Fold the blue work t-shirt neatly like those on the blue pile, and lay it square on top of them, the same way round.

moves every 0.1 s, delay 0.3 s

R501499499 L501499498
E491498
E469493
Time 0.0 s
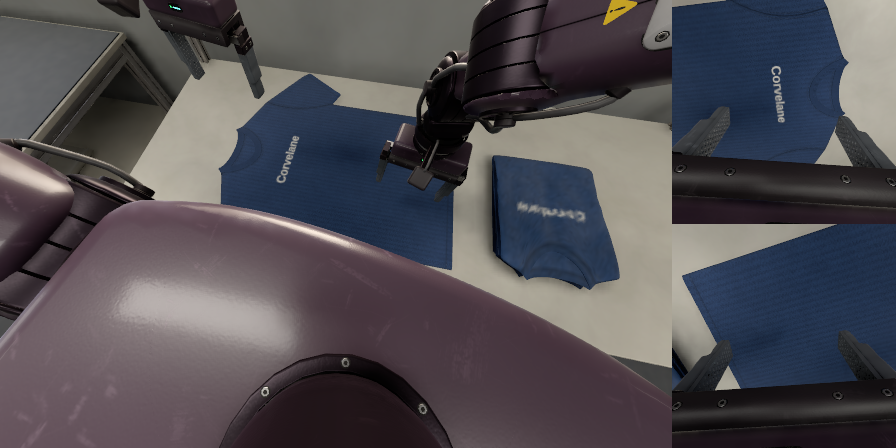C569 R536599307500600500408500538110e571482255 L453569341500600499408500538110e402491284 E522569

R500500498 L500499499 E438486
E405479
E379473
E363469
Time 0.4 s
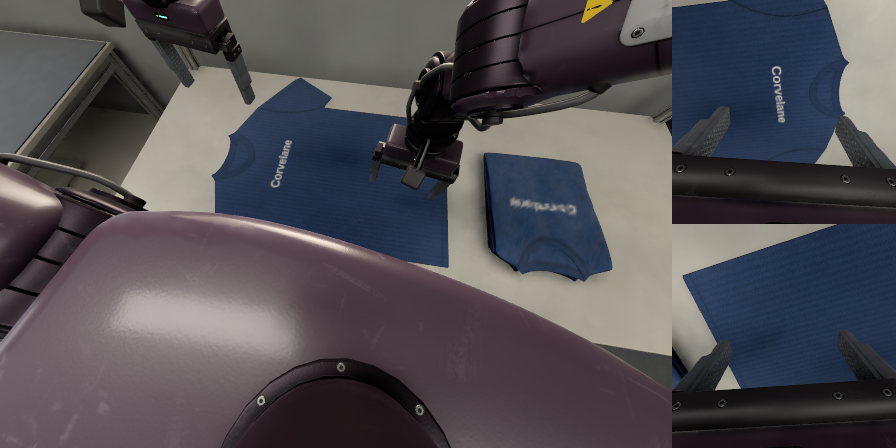C568 R530599310500600500405500532110e570482260 L445569337500600499405501531110e399491277 E518568

E360468
E369470
E391475
E423483
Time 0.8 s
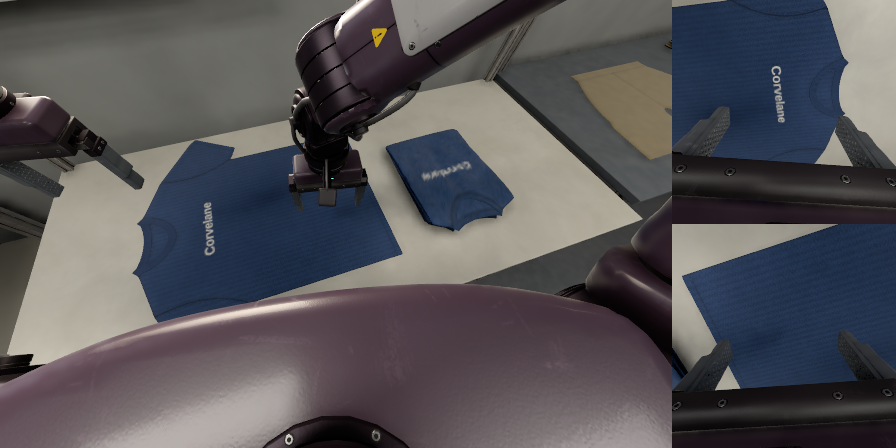C561 R489601313500600500402500480110e548484290 L402571295501600499402501480110e392493220 E488561

hold
hold
hold
hold
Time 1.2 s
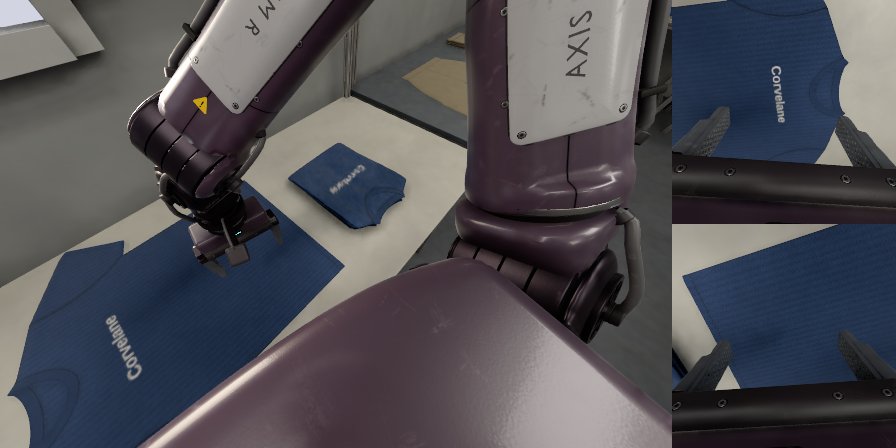C555 R455603299500600500421500439110e518486304 L385573244501600500421501439110e409494172 E462556

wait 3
E504496
E524484
E556463
E590442
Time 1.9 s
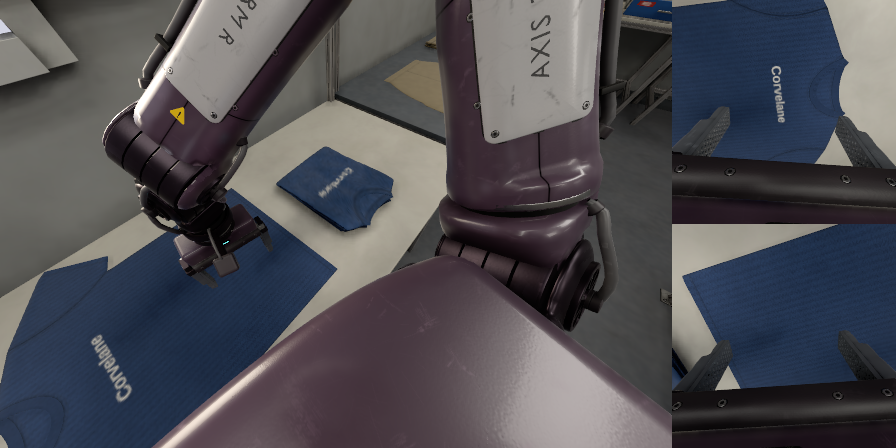C555 R453603297500600500423500436110e516486304 L384573240501600500423501436110e411495169 E460555

E617425
E629416
E627418
E609430
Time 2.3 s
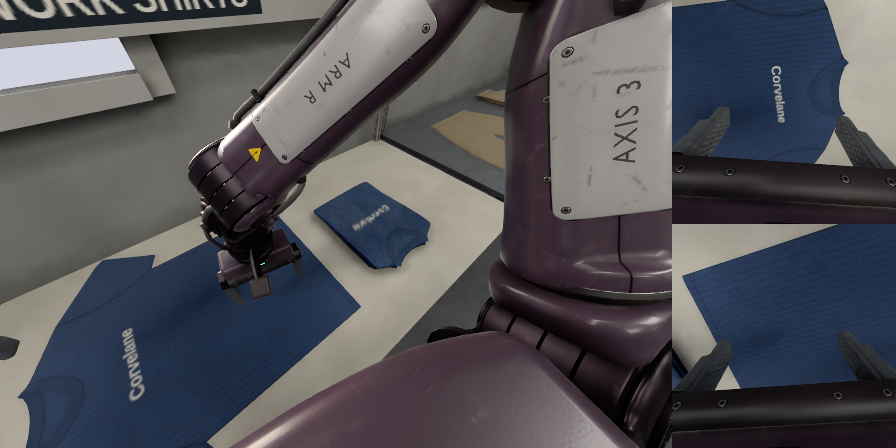C545 R471607304500600500409500458110e534490295 L390576267501600500409501458110e398498191 E475545

E577450
hold
hold
hold
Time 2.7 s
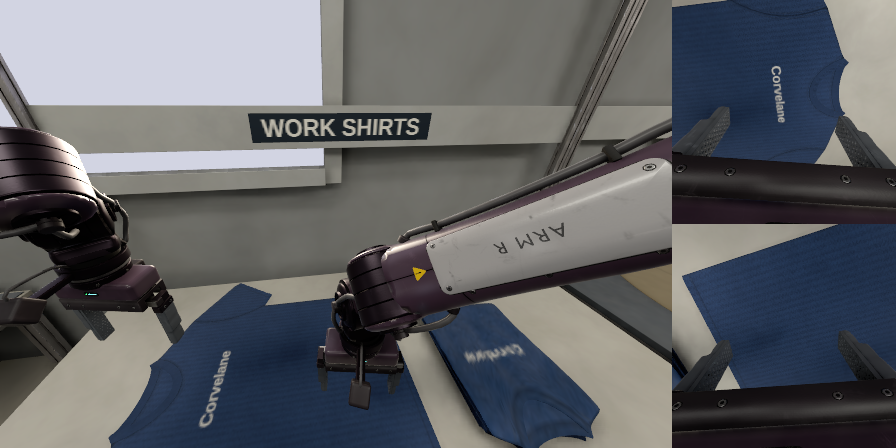C526 R513614305500600500400500510110e562497265 L424584313501600499400501510110e392506244 E505526

hold
hold
hold
hold
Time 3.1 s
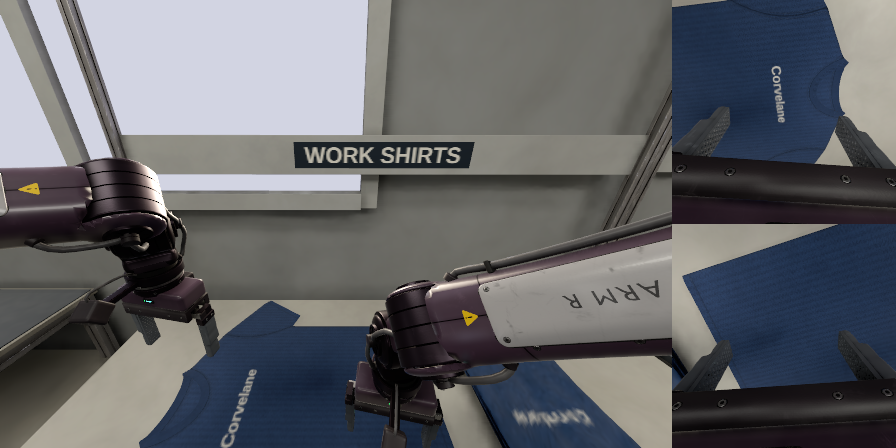C522 R521616303500600500402500520110e566499259 L433586320500600499402501519110e395507255 E511522

E500507
E500530
E500562
E500590
E500602
E500593
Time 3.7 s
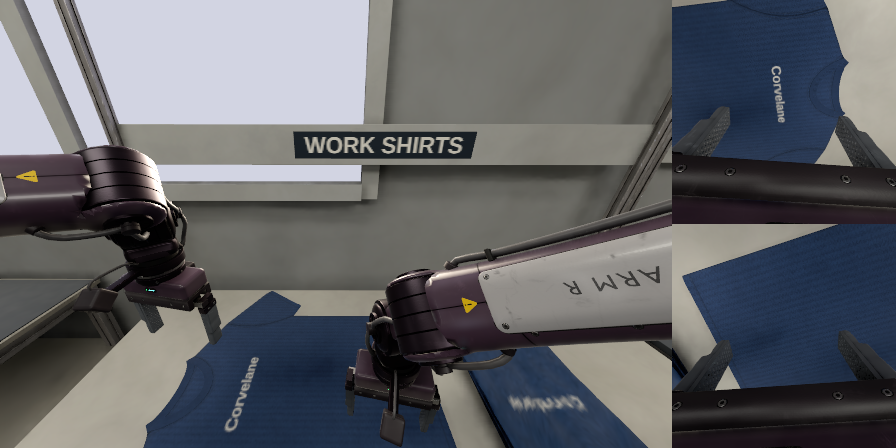C526 R521614303500600500402500520110e566497259 L433584320500600499402501519110e395506255 E511526

E500565
hold
hold
hold
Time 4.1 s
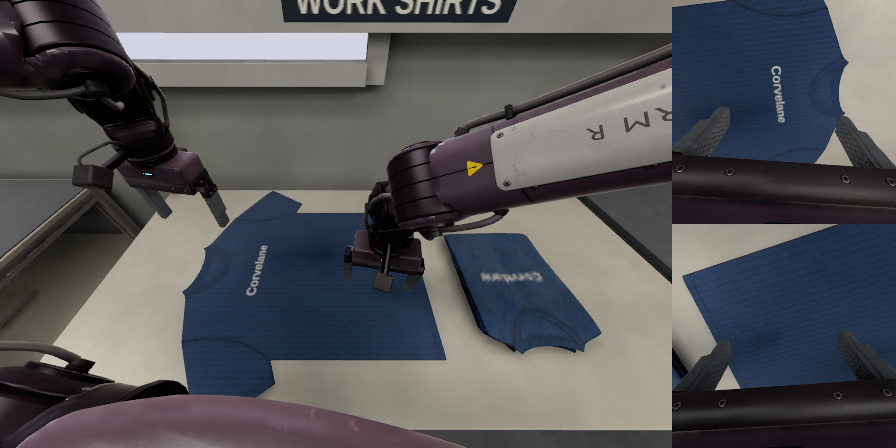C549 R521605307500600500402500519110e566488263 L433575324500600499402501519110e395496259 E511549

hold
hold
hold
hold
B499504507
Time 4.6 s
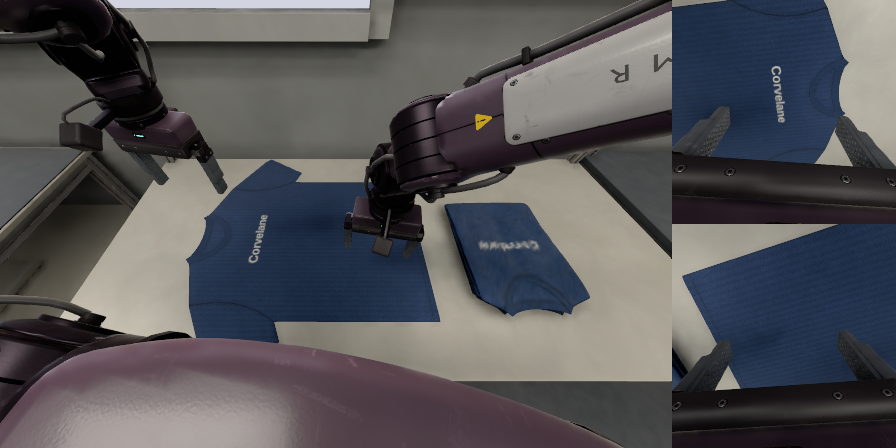C554 R521604308500600500402500519110e566487264 L433573325500600499402501519110e395495260 E511554

B498514523
B496525540
B494531550
B493531550
B495525540
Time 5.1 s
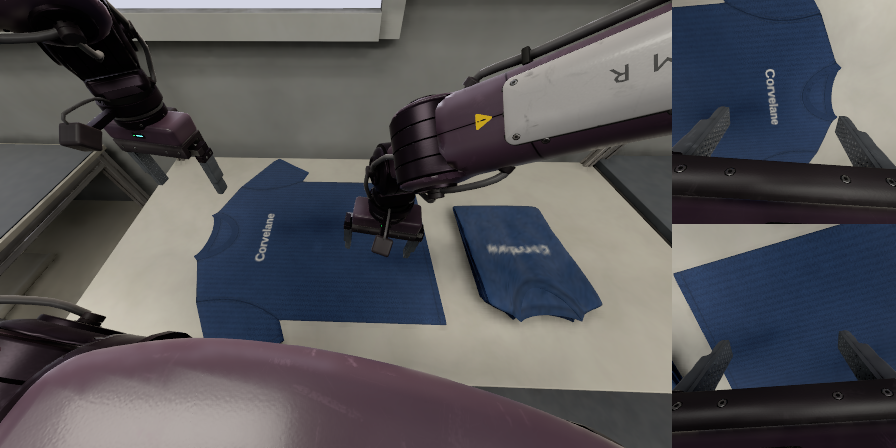C554 R520604308499600500402499519110e565487263 L432573325500600499402500519110e394495261 E511554

B497514522
hold
hold
hold
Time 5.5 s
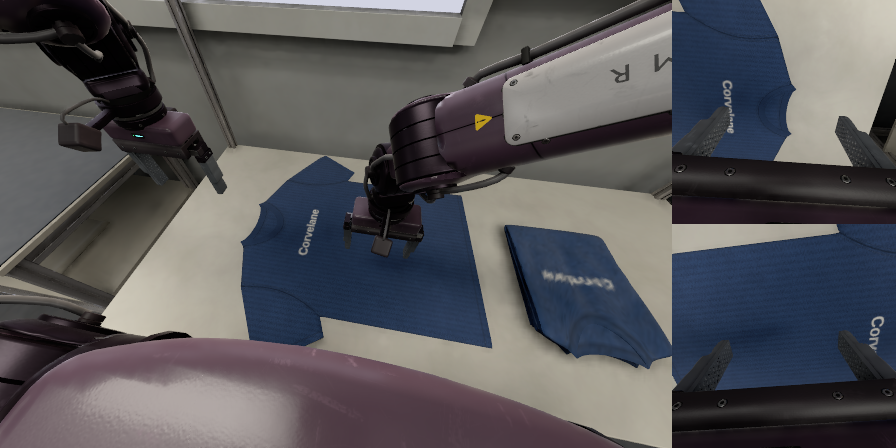C554 R522603308501600500402501519110e570487263 L434574325501600499402502519110e399495260 E511554

hold
hold
hold
hold
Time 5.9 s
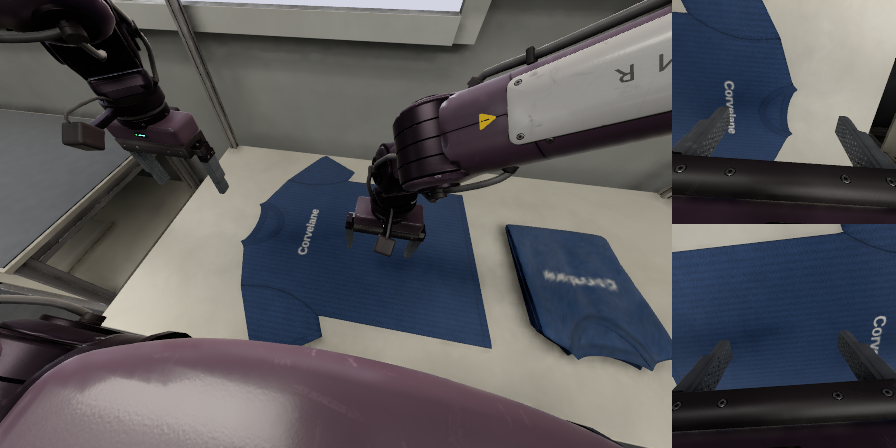C554 R521604309499600500402500520110e565487264 L433573325500600499402500519110e393495260 E511554

hold
hold
hold
R499497499 L499497499
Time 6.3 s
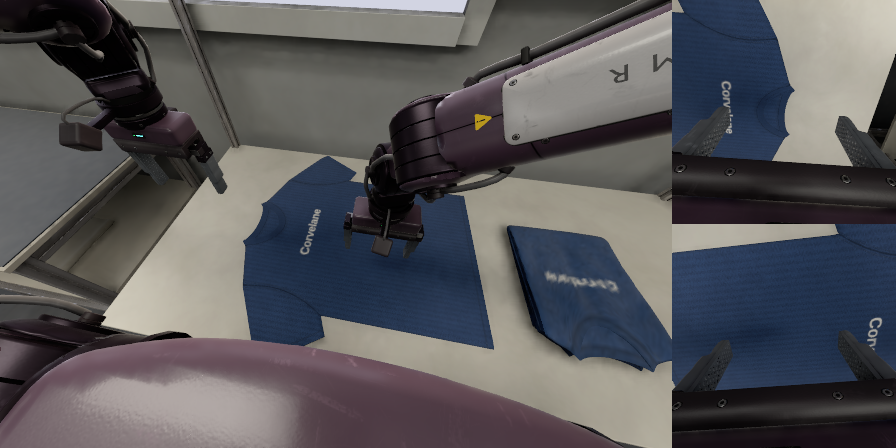C554 R521604308500600500402500519110e566487264 L433573325501600499402501519110e395495260 E511554

R499490499e499492501 L499489499e501491501
R501481499e500483501 L501481498e501482502
R502477498e500479501 L502476498e501477502
R502478498e499479501 L502477498e502478502
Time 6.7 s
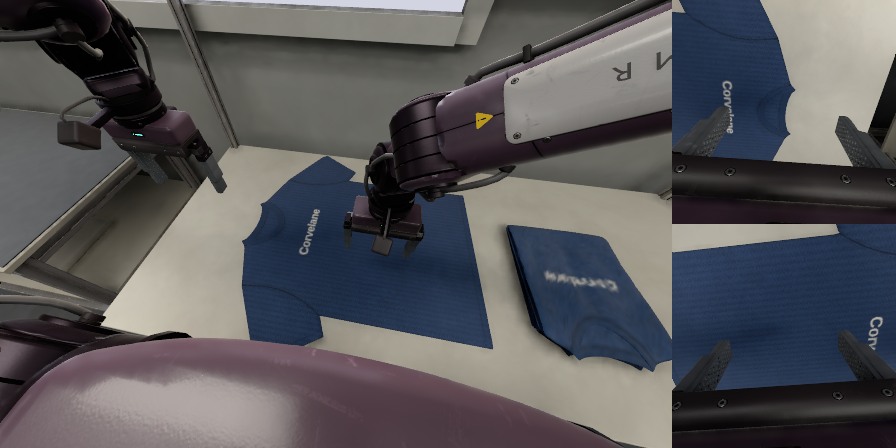C554 R520603308500600500402500519110e566487264 L433573325500600499402501519110e395495260 E511554

R501481499e498481503 L501480499e501480503
R500488499e498486505 L500488499e499485503
L500496499
hold
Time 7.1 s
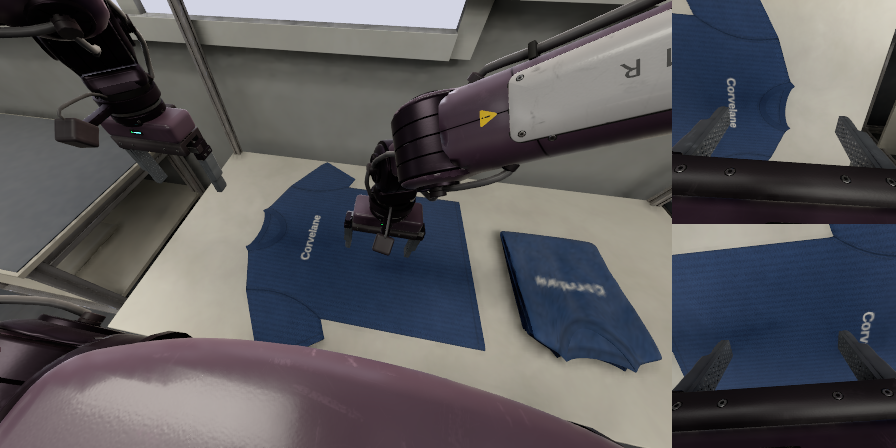C554 R521603309500600500402500519110e566487264 L433572325500600499402500519110e395496260 E511554

hold
hold
hold
hold
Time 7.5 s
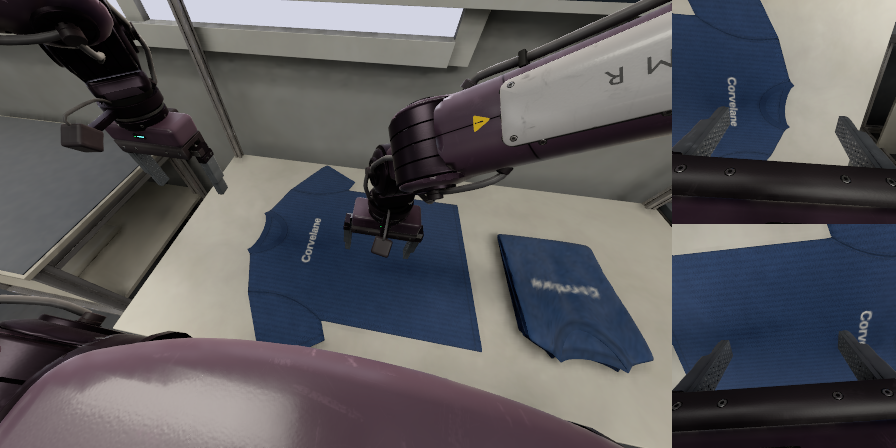C554 R521604308500600500402500519110e566487264 L433574325500600499402501519110e395495260 E511554

R501499499500502500500
R502499500500504501500
R502499501501507501500
R503499502501511501500
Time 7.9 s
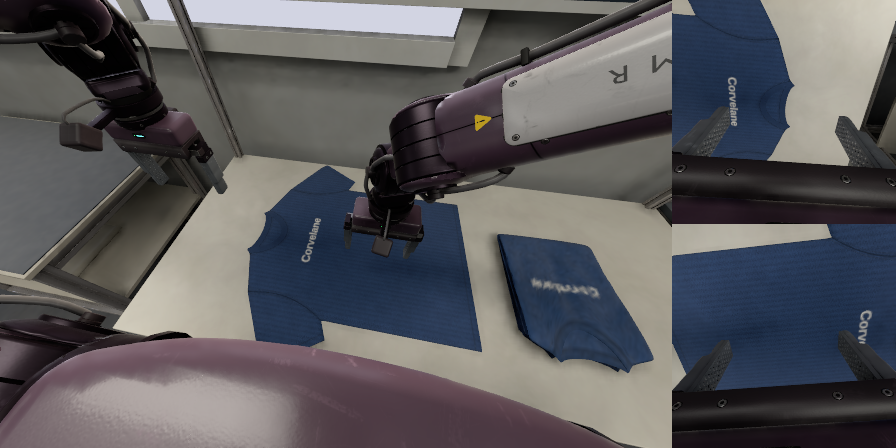C554 R521604308500600500402500520110e566487264 L433573325500600499402501519110e395495260 E511554

R504499503501514502500
R505499503501517503500
R506499504501520503500
R507499505501523503500
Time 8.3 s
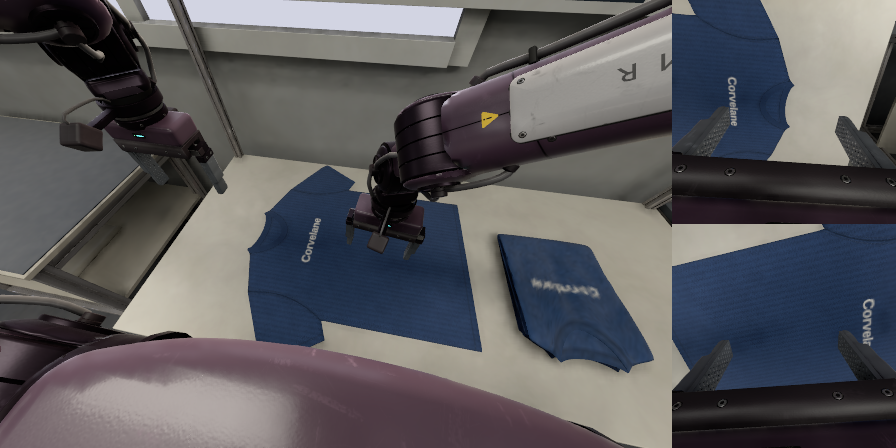C554 R521604310499600501406499533110e568487265 L433573325500600499402501519110e395495260 E511554

R508499505501526503500
R510500505500529504500
R512501506500531505500
R513501507500534505500
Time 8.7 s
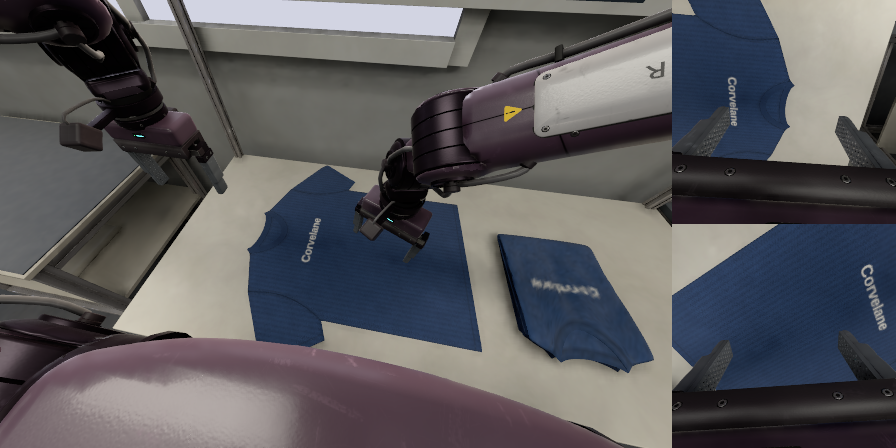C554 R524603312495600503421494561110e574489265 L433573325500600499402501519110e395495260 E511554

R515502506499536505500
R517502505498538505500e525516502
R518504505498540505500e525517501
R520505505498542505500e524517500
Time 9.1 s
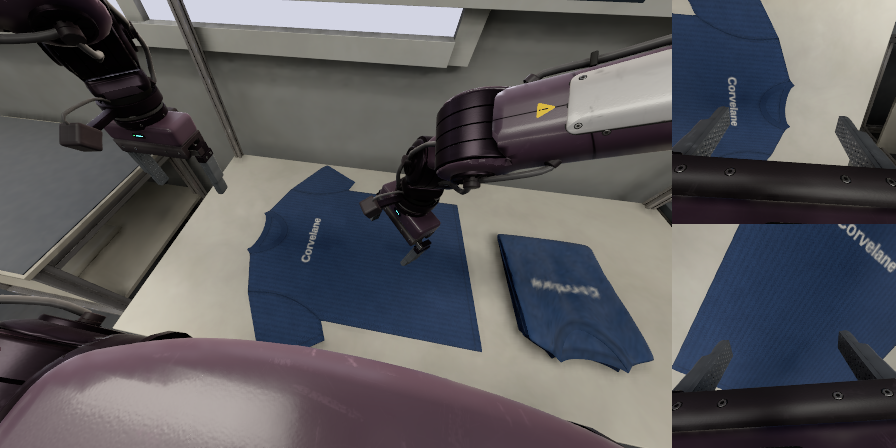C554 R529604315490599507461490592110e583493266 L433573325500600499402501519110e394495260 E511554

R522506503497543505500e524518498
R523507502496544505500e524519497
R525508501496545505500
R526509500496546505500
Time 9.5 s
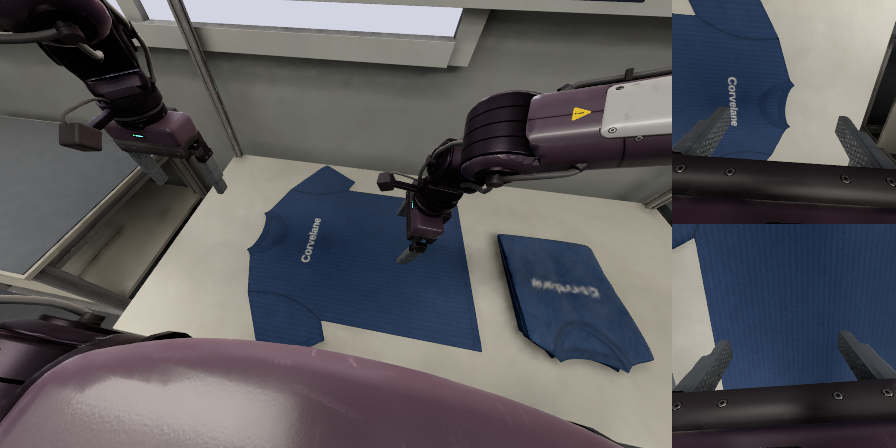C554 R537606318487599510523493597110e594500265 L433573325500600499402501519110e394495260 E511554

R527511497495546505500
R528512496495546505500
R529513494495546504500e521523491
R529513492494545504500
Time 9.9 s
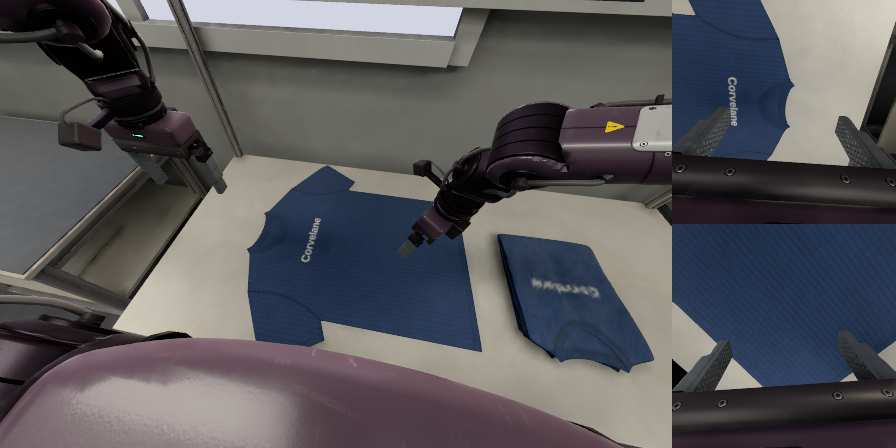C554 R548610319487598512580503560110e605508263 L433573325500600499402501519110e394495260 E511554

R528514490494544504500
R528514489495544503500
R527514486495542502500
R526514485495540502500
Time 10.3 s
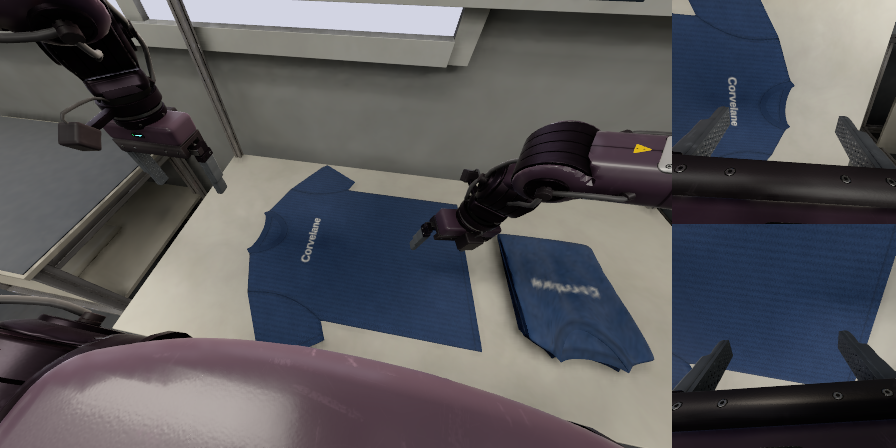C554 R560616316489599512599512494110e614518258 L433573325500600499402501519110e394495260 E511554

R525514484494539501500e512519488
R524514484495537500500
R522513483495535500500
R520512483496532500500
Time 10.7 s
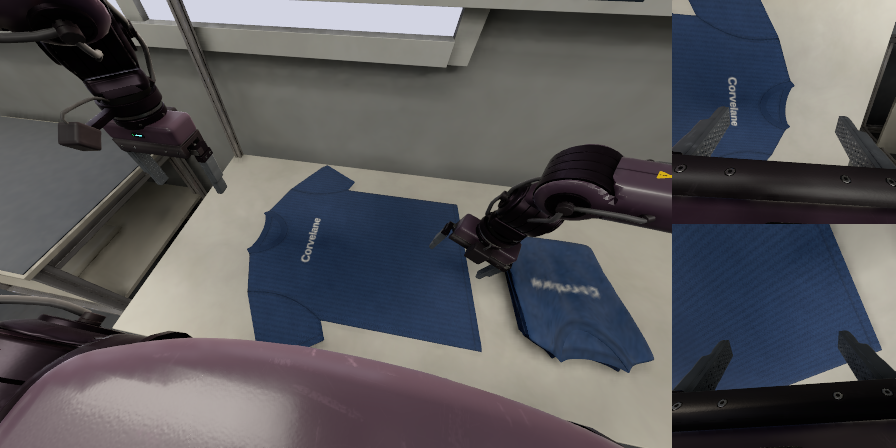C554 R572623310492599510575512435110e621526251 L433573325500600499402501519110e394495260 E511554

R518510484496529500500
R516509483496527499500
R514508485497524499500
R513508486498521499500
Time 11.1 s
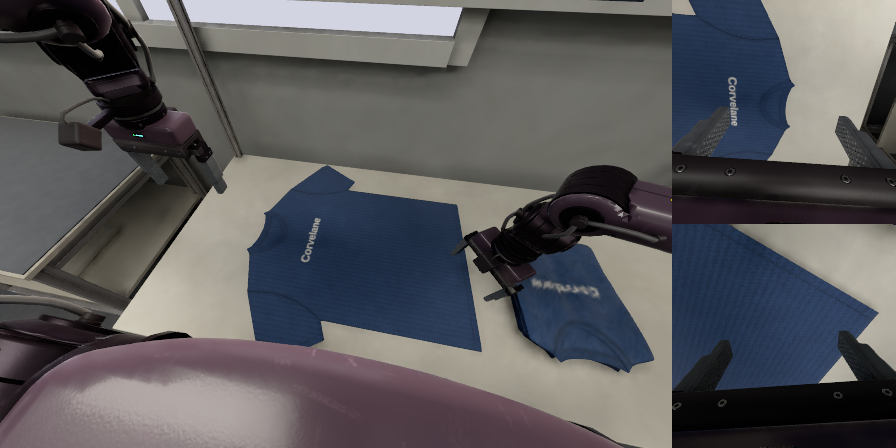C554 R582629303496600506532507406110e625533244 L433573325500600499402501519110e394495260 E511554

R510507487498518499500
R508505489498514499500
R507503492498511499500
R505502494499508499500
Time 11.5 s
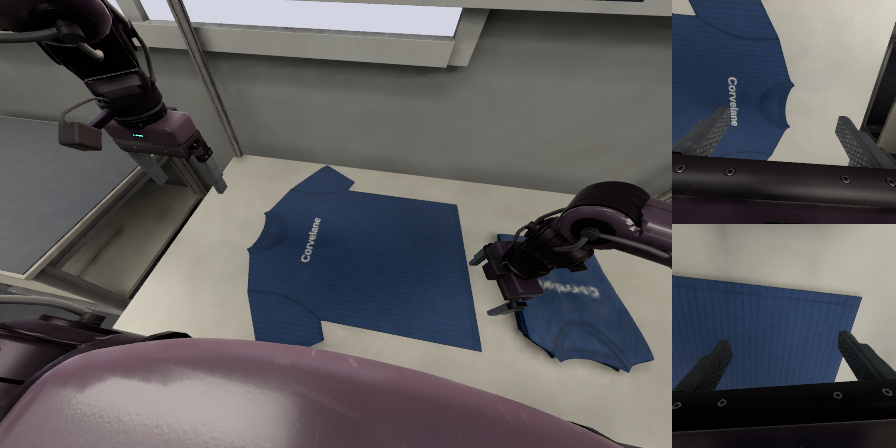C554 R588632297498600502497502400110e627537239 L433573325500600499402500519110e394495260 E511554

R502501496499504499500
hold
R500499499500501500500
hold
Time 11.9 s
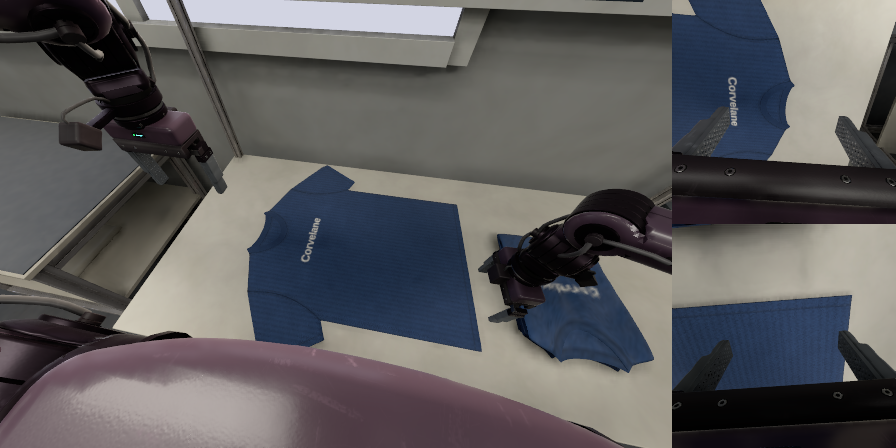C554 R590634294500600500482500402110e628539236 L433573325500600499402500519110e394495260 E511554

hold
hold
hold
R499499499
R499499498
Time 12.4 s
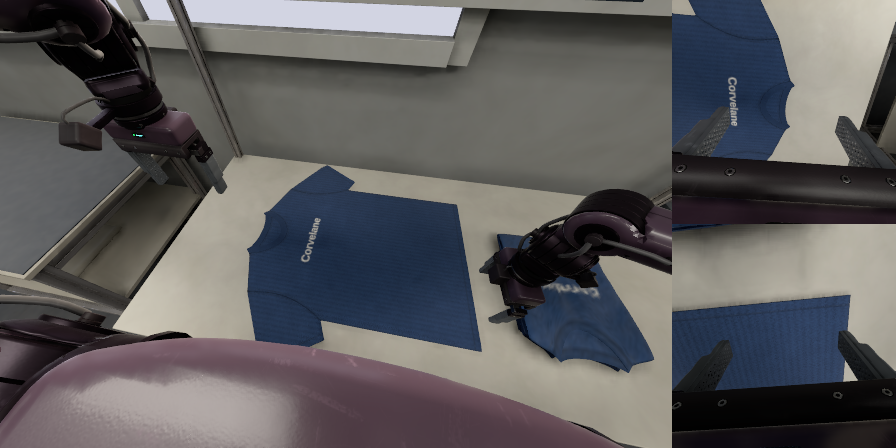C554 R591634294500600500481500402110e628539236 L433573325500600499402500519110e394495260 E511554

R499499498
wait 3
L498500499
L495500499501500499500
L492500499
L489501499501499499500
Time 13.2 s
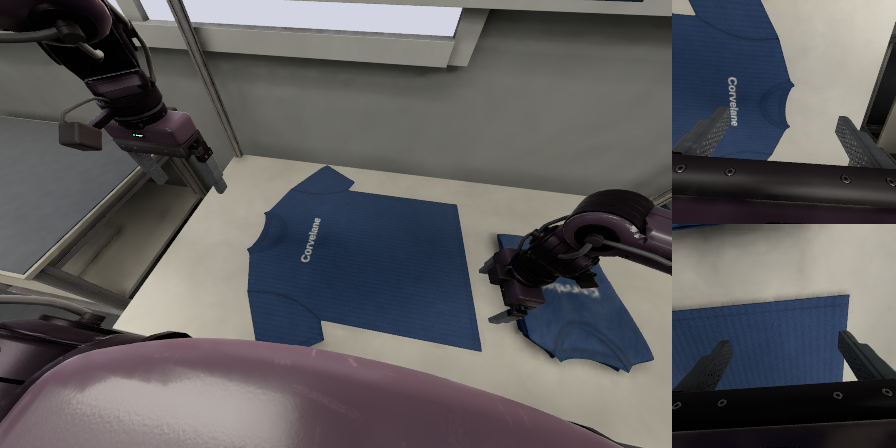C554 R590634294500600500481500402110e628539236 L433573325500600499402500519110e394495260 E511554

L487502499502499498500e494505493
L484503500503500497500e491507490
L482505499503500497500e489509490
L481507498502500497500e488511490
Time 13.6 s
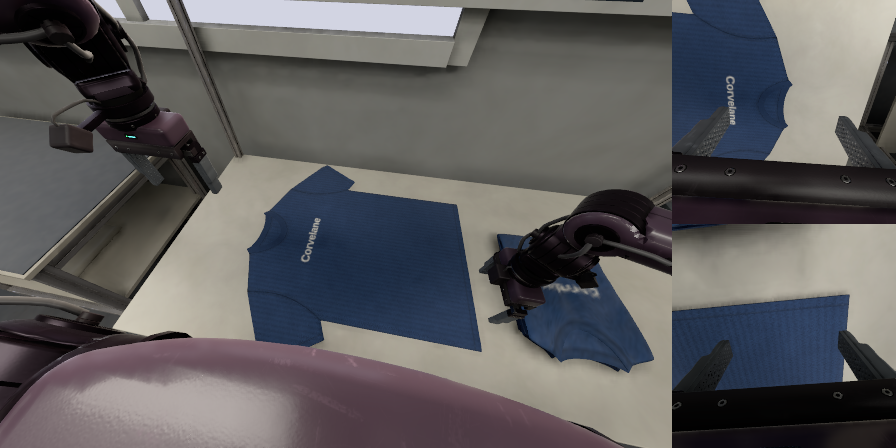C554 R590634294500600500481500402110e628539236 L430574325502600500402501519110e392497258 E511554

L480509497502500496500e488514490
L481511497503501496500
L482514496503502496500
L484518495502502495500
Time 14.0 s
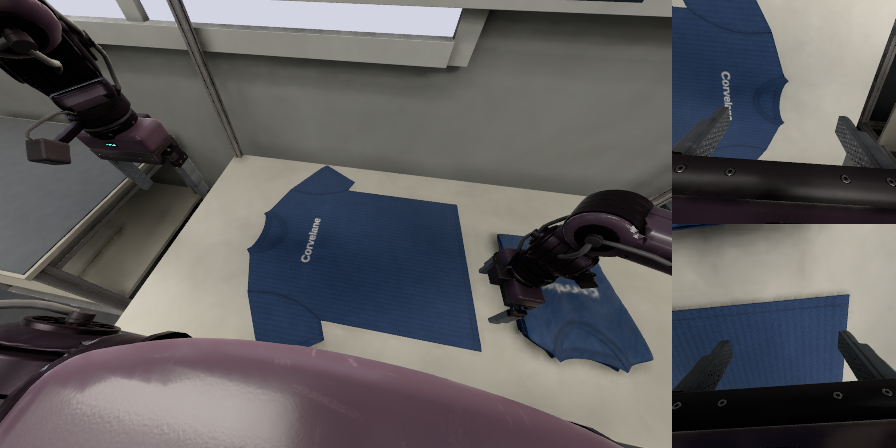C554 R590634294500600500481500402110e628539236 L422576326507600504402506519110e387501253 E511554

L487521495502503494500e484525492
L492523496503505494500e484529494
L496526496503507495500e486530497
L501528495502509495500e487531500
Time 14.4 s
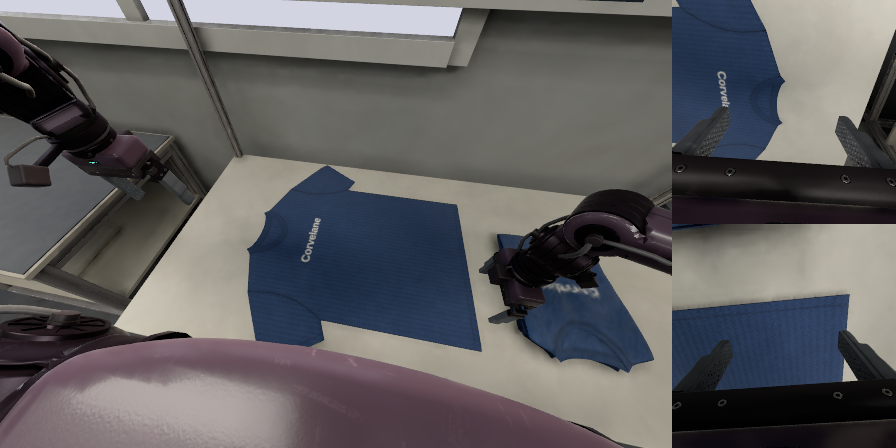C554 R590634294500600500481500402110e628539236 L415582324514599508403512521110e381509247 E511554

L506529496502510495500e488531503
Re500503501 L511530497502511495500e489532505
L516531498502513495500e491533510
L520530498502515496500e493532514
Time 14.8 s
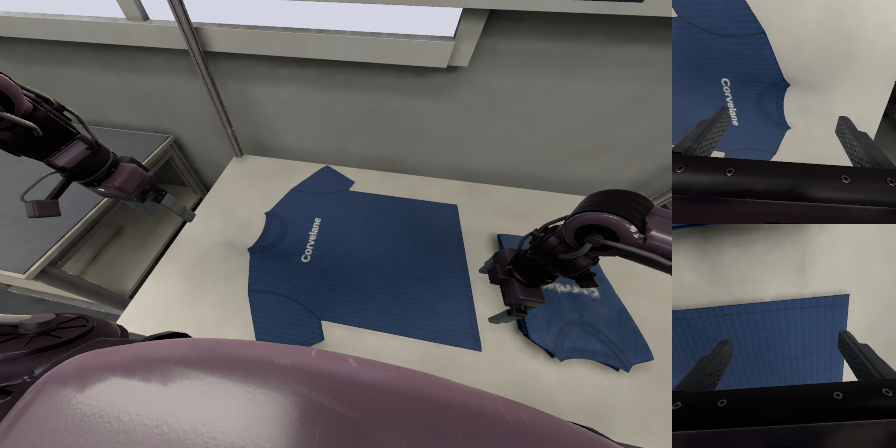C554 R590634294500600500481500402110e628539237 L413594323524597509407520532110e374522245 E511554

L523528498503516497500e496529516
L526526498503518498500e498526520
L528524498504519499500e500522522
L527522498504519500500e501519523
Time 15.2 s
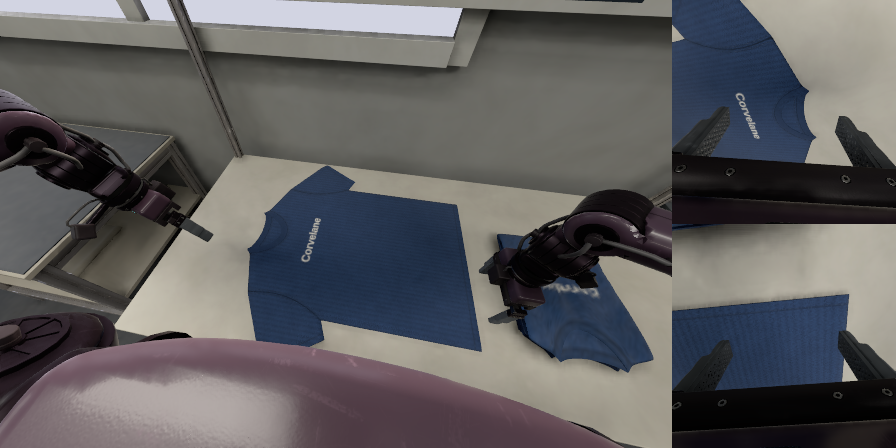C554 R591634294500600500481500402110e629540236 L419608322533594506418526550110e371536248 E511554

L526520498504520501500e503515526
L524518497504521502500e505511527
L521516497504521503500
L518515497505520505500
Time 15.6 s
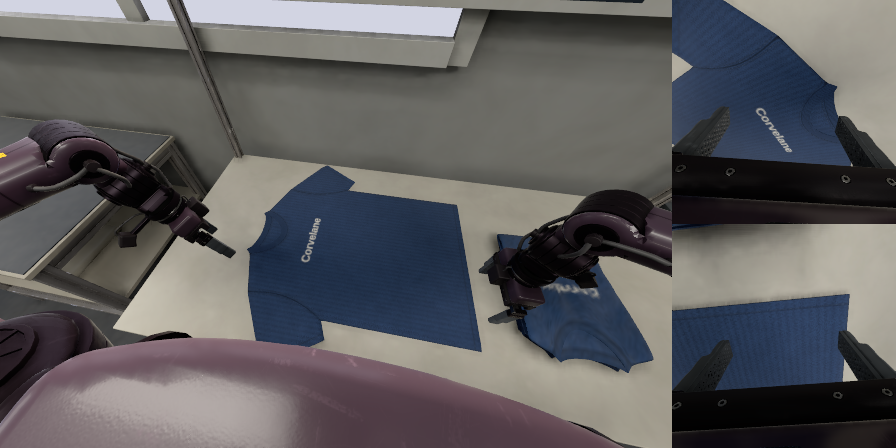C554 R590634294500600500481500402110e628540236 L431619322536593501436524573110e370546257 E511554

L514513498505520506500
L510511498504519506500
L506509499504518506500
Re500499501 L502508500505517507500e508482520
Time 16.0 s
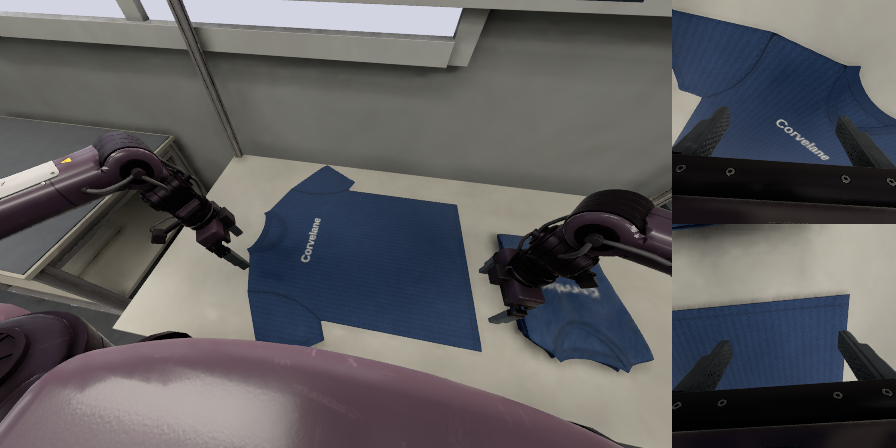C554 R590634294500600500481500402110e628540236 L440627321531595496461516591110e372550267 E511554

L499506500504515507500e507475518
L494506502505517509500e509475519
L491506502505518511500e509478519
L490504502504514509500e508483514
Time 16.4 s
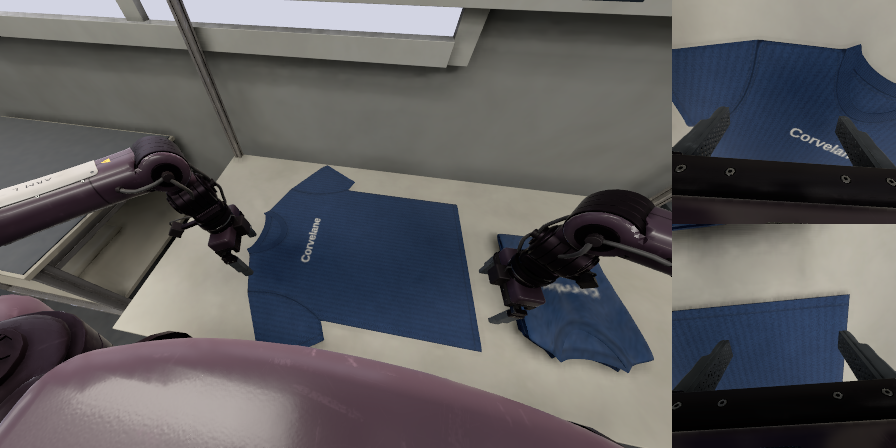C554 R590634294500600500481500402110e628540236 L444631321522597494485509599110e375552275 E511554

L492502501503510507500e506489510
L492501501502508506500e506492509
L493500501501506505500e505493508
L495500501501505503500e505494506
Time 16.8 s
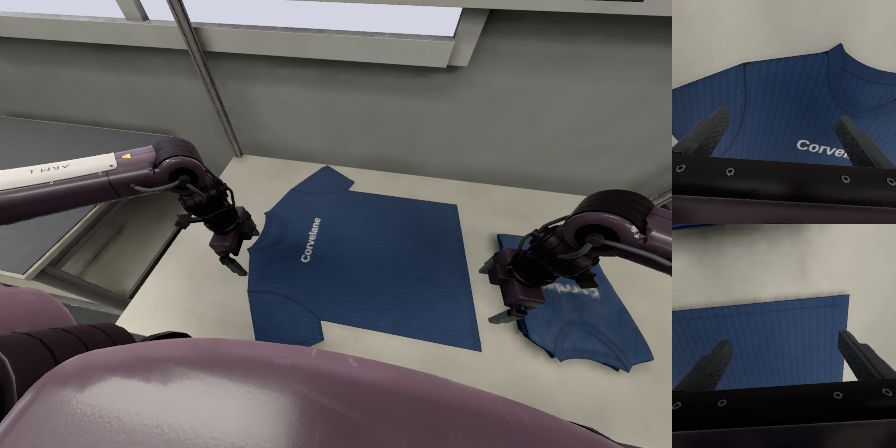C554 R590634294500600500481500402110e628540236 L441634322509600497507502600110e378544282 E511554

L496500501501503502500e502495503
L497499500501502502500
hold
L500500499500500500500
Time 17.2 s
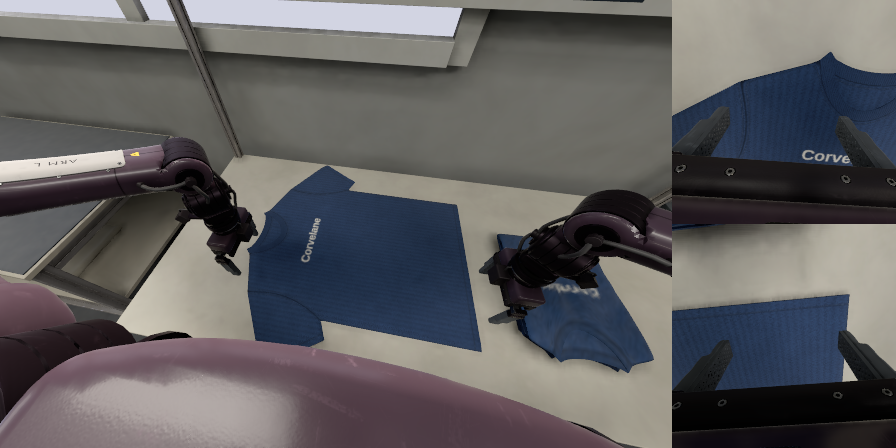C554 R590634294500600500481500402110e628540236 L438634323501600499517501598110e380541284 E511554

hold
hold
hold
hold
L499499498
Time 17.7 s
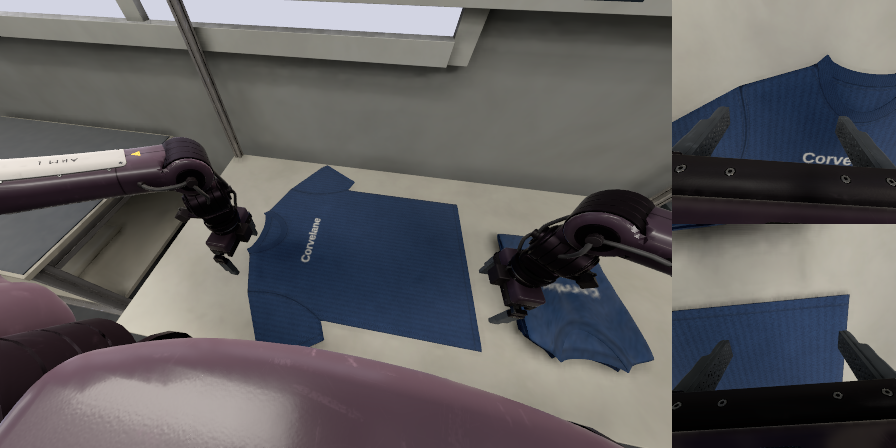C554 R590634294500600500481500402110e628540236 L438634323500600500519500598110e380540284 E511554

hold
L500499498
hold
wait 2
R500502499500500500460 L499502499500500500460
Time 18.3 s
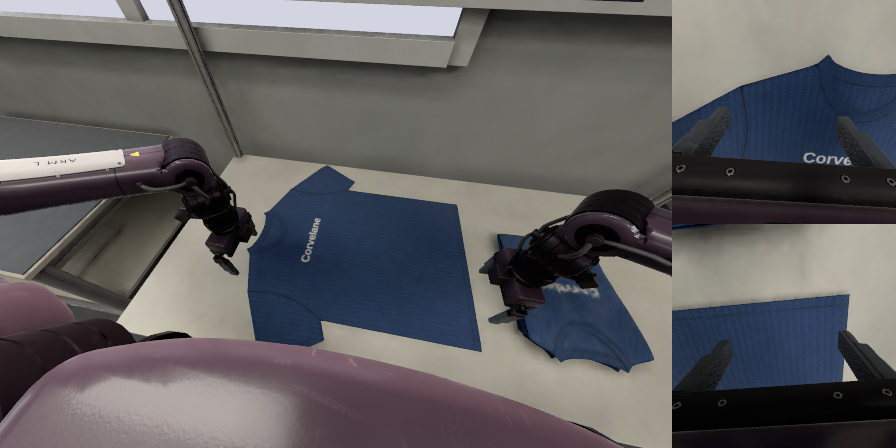C554 R590634294500600500481500402110e628540236 L438634323500600500519500598110e380540284 E511554

R500505499500500500460 L499505499500500500460
R500510499500499500460 L500510499500500500460
R500515499 L500515499
R500519499e500510506 L500519499501500500460e502509505
R500522499501500500461e500514505 L500521499501500500473e502513505
